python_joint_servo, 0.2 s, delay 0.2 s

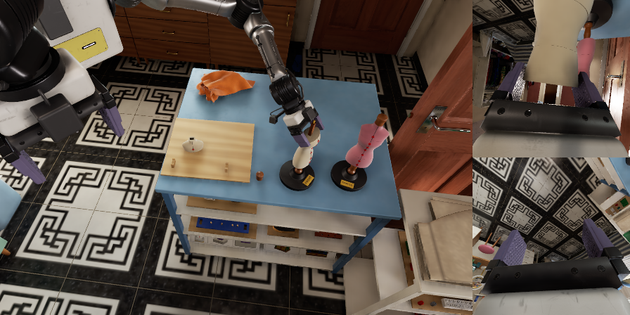R joints 113 20 -80 63 103 -115 48, 588 -136 729, 0 0 -100, 0 100 0, 94. L joints 42 63 -62 91 33 -41 55, 597 465 258, 70 10 -71, -15 99 0, 79. Torso joints 590. Base. Camera 891 -149 1029, -42 40 -82, 68 73 1
right.servo_j([1.978, 0.349, -1.400, 1.108, 1.797, -2.010, 0.843])
right.gripper.move(0.094)
left.servo_j([0.736, 1.099, -1.077, 1.590, 0.570, -0.723, 0.955])
left.gripper.move(0.079)
torso.move(0.590)
base.move(0.000, 0.000, 0.000)

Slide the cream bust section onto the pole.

left.servo_j([0.736, 1.098, -1.079, 1.589, 0.570, -0.726, 0.952])
left.gripper.move(0.093)
